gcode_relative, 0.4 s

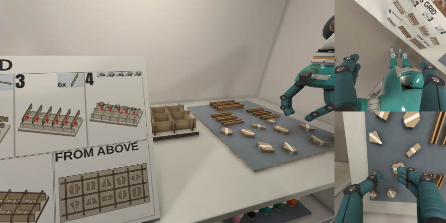R 104 -606 99, 1 0 -100, 92 -39 0, 30, tips 0 -24 145, 12 23 147, -12 23 147. L 338 154 454, 0 0 -100, 0 -100 0, 126, tips 0 75 145, 12 -74 147, -12 -74 147. Base. Head -46 25. Camera 171 -66 264, 63 -65 -42, -72 -70 0

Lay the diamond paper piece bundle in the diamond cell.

T1 G91 G1 X-76.3 Y-52.7 Z-0.2 A0.0 B0.0 C-9.7 S30.9
T1 M100 (thumb) 0.0 -1.7 0.0
T1 M100 (index) 0.0 1.6 0.1
T1 M100 (middle) 0.0 1.6 0.1
